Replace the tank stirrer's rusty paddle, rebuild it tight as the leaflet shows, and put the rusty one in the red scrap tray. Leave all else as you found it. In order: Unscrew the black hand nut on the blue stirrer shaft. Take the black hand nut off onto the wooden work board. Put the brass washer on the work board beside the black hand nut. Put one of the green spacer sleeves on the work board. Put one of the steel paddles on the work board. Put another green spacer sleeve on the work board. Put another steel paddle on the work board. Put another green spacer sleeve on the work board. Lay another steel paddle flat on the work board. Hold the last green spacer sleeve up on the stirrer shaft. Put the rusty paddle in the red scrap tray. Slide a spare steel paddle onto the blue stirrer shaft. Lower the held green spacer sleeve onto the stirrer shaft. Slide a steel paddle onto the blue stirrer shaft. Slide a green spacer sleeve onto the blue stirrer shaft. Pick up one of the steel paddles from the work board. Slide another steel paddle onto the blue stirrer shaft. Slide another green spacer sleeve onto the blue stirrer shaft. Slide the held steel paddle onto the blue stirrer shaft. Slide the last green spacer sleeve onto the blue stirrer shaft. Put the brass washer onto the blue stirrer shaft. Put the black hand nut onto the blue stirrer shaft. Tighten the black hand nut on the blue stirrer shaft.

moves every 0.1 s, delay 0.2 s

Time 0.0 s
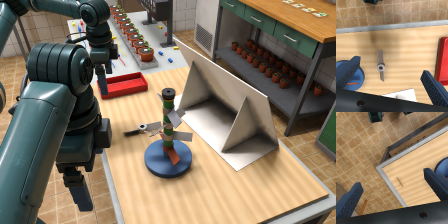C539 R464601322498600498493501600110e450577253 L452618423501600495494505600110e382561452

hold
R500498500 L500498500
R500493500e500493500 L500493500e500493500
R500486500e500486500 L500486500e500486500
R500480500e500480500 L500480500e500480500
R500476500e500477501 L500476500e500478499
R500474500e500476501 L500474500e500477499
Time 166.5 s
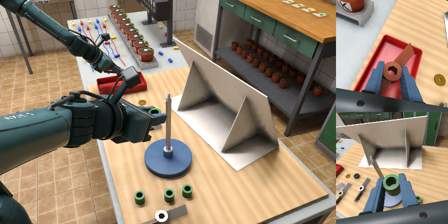C539 R497594356553549569579501438025e446528256 L452648486556572540555504416029e362556462

L501503500
L501507500
L500511500
L500513500
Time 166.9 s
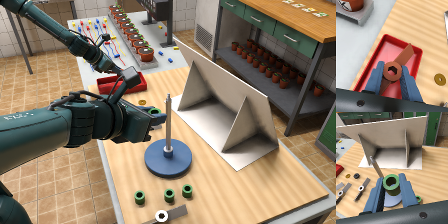C539 R497594356553549569579501438025e446528256 L452650486556572540555504416029e363557462

L500515500
L500515500
L500515500
L500514500
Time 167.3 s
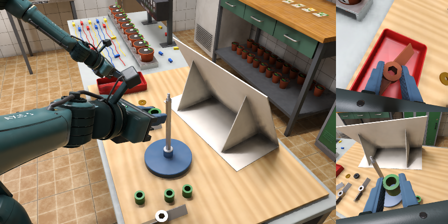C539 R497594356553549569579501438025e446528256 L452656486556572540555504416029e365560462

L500510500
L499506500
L499503500
L499503500
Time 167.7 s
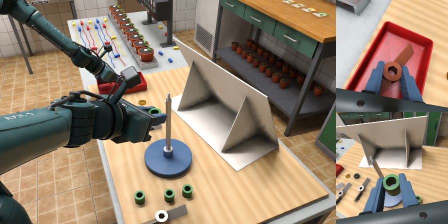C539 R497594356553549569579501438025e446528256 L452661486556572540555504416029e367563463

L500503500
L500502500
hold
hold
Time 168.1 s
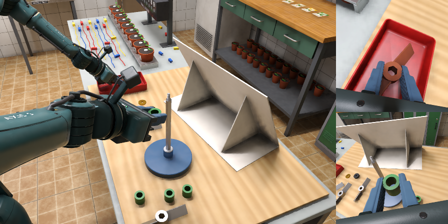C539 R497594356553549569579501438025e446528256 L452662486556572540555504416029e367564463

L500500500500500500515
L500500500500500500511
hold
hold
hold
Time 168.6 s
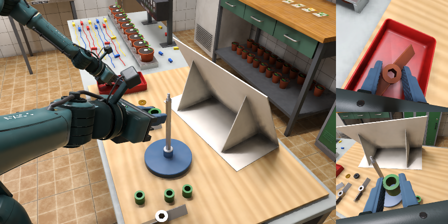C539 R497594356553549569579501438025e446528256 L452662486556572540555504416040e367564463

hold
L499499500
L499496500
L498492499500500500505
L498486498
L498482497
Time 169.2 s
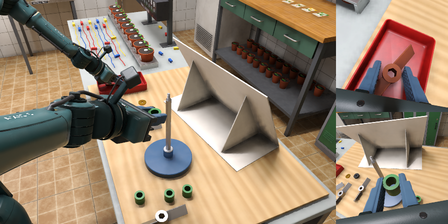C539 R497594356553549569579501438025e446528256 L451660486556572540555504416045e366563463

L498481497
L498480497
L498480497
L497481498500500500503
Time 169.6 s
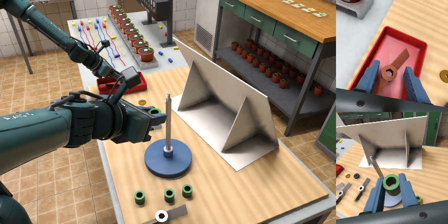C539 R497594356553549569579501438025e446528256 L450651485556572541555504416045e363557462

L498485499
L499491499500500500496
L500496500
hold
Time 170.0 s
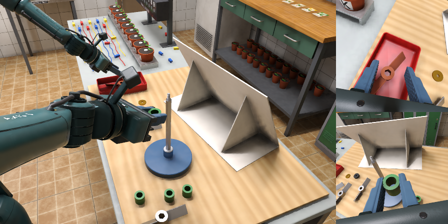C539 R497594356553549569579501438025e446528256 L450646484556572541555504416044e361553462

hold
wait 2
L502498492500499500500
L504495483501499501500
L507493472502498501500
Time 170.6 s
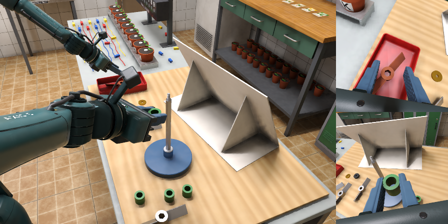C539 R497594356553549569579501438025e446528256 L450645482556572541555505417044e361552461

L509493464502497501500
L512493460502497500500
L514493461502497500500
L516494461503498499500
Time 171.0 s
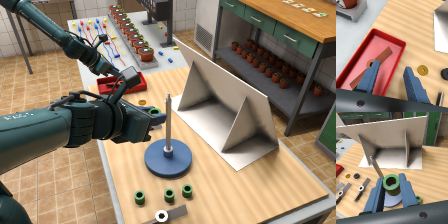C539 R497594356553549569579501438025e446528256 L454643470554572545558507419044e363555462

L516495460503498499500
L515496460502497499500
L514497460502497499500e525529498
L515499460502497498500
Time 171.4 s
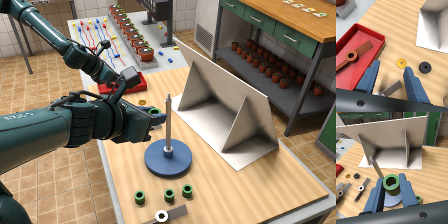C539 R497594356553549569579501438025e446528256 L460640453552569549561510421044e370566463

L516501461502496497500e533531493
L517504461502496497500
L519504461503496496500
L518509461502495496500
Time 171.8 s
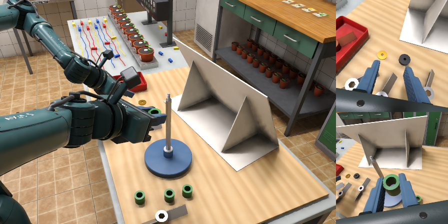C539 R497594356553549569579501438025e447528256 L467640437552566554565510425044e383579460

L518513463502494496500
L517520466502493495500
L514524471501493494500
L509523482500494495500
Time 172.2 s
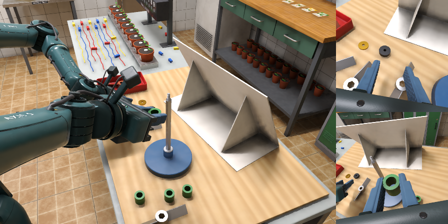C539 R497594356553549569579501438025e447528256 L475646422551561561572508431044e398595449

L506517494500496496500
L503514501
L502514503
L502515504
